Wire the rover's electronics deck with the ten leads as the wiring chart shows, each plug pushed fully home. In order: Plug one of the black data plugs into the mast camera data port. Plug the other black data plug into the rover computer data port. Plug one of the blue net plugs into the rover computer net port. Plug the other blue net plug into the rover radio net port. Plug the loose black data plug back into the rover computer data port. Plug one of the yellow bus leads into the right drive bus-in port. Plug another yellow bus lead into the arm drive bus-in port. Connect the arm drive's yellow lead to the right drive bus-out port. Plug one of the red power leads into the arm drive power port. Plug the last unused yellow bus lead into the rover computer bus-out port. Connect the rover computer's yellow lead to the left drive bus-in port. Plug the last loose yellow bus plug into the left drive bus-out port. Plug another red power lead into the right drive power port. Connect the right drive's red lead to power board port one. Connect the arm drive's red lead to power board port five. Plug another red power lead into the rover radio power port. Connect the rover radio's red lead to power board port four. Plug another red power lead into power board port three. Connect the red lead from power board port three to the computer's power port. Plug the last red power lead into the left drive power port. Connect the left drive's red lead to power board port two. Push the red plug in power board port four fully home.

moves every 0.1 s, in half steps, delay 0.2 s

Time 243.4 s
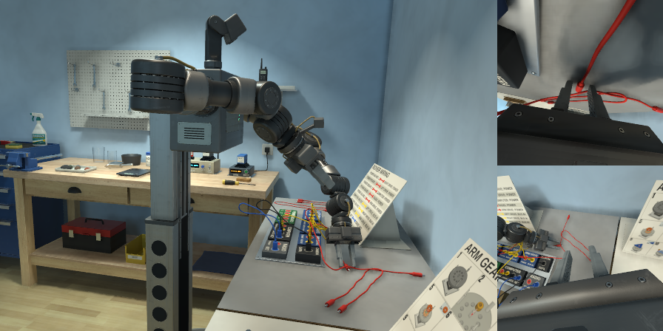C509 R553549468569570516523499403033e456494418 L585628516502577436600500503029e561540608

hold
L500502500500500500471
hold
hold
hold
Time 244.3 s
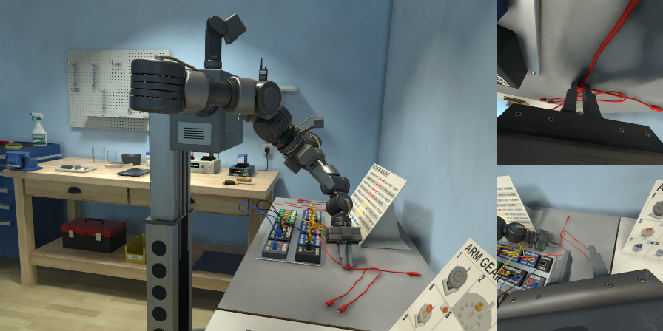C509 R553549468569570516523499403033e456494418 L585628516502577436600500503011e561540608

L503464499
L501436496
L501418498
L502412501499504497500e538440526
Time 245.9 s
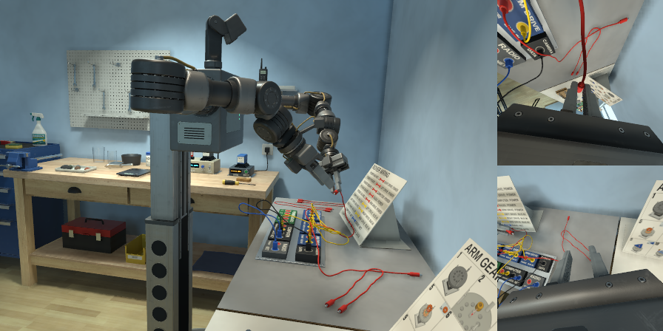C509 R553549468569570516523499403033e456494418 L576569549503572430567446448011e578494658

L455480654493558440500
L458488657495554441500
L457498659495554441500e391512672
L456506656494554439500e374518659
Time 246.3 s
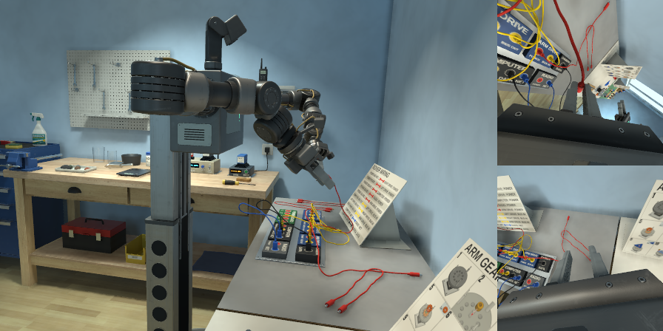C509 R553549468569570516523499403033e456494418 L568565573504568427525428435011e570492682

L452510650495554437500e356518647
Re498504499 L452514644495552437500e339526632
L454516643495550437500e328526611
L456524645495552435500
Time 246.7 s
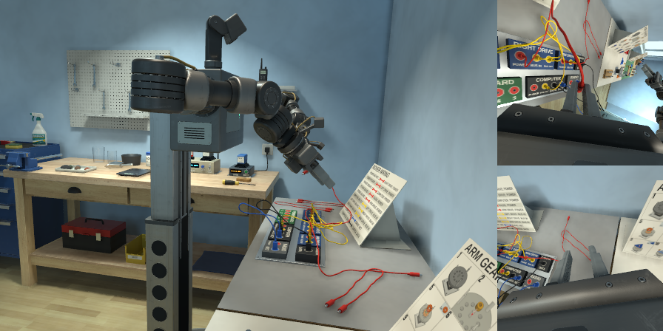C509 R553549469569570516523499403033e456494418 L560565602504564423473427438011e547494712

L456532645494552432500
L457540640495552430500
L462554633493550428500
L465582617495548428500
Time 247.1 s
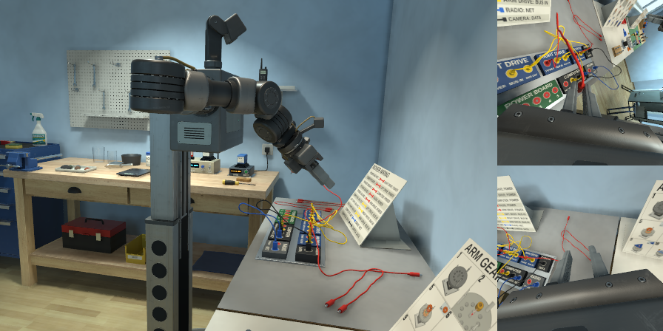C509 R553549468569570516523499403033e456494418 L551568629504559420427447457011e514498731

L471608589497542435500
L482636551499530453500
L493648521499518472500e604548469
L499644504500508487500e602572462
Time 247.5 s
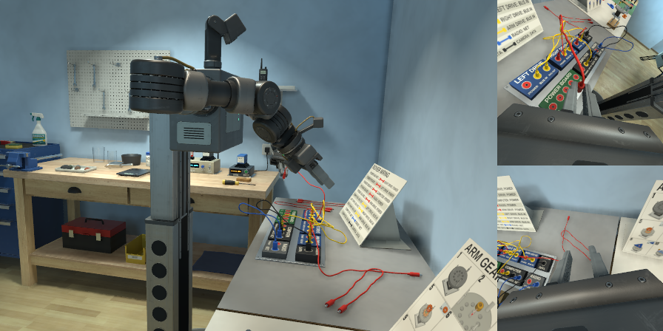C509 R552549468569570516523499403033e456494418 L543585653505554416401491489011e505500733

L503622499500502494500e575578462
L511586500e549562468
L522548497
L534520495
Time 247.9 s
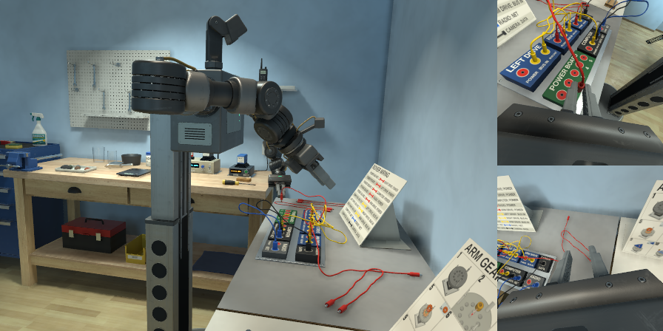C509 R553549468569570516523499403033e456494418 L543609654504553415400500495011e519510728

L541504491
L534498493
L525498496
hold
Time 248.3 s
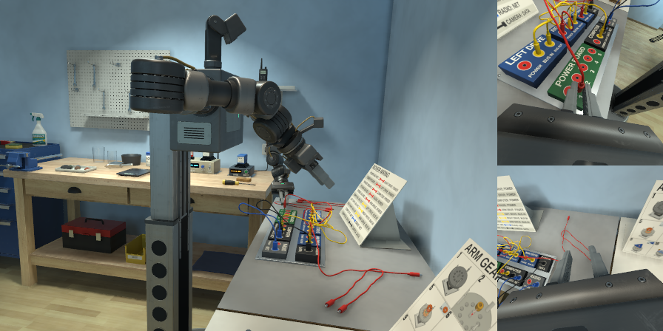C509 R553549468569570516523499403033e456494418 L549615653505553415400500494011e524516724

hold
hold
hold
L501500498
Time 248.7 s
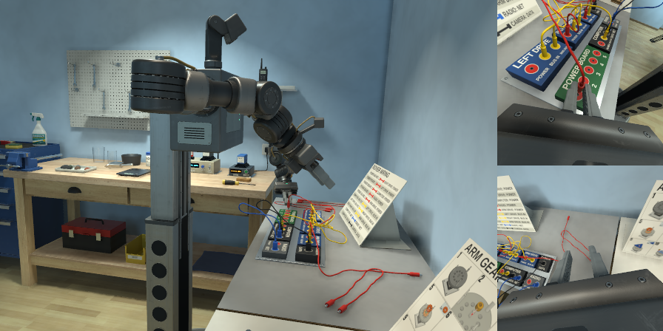C509 R553549468569570516523499403033e456494418 L552615652505553415400500494011e525516724

L501502498
L501508498499502502500
L500512500
L500512500
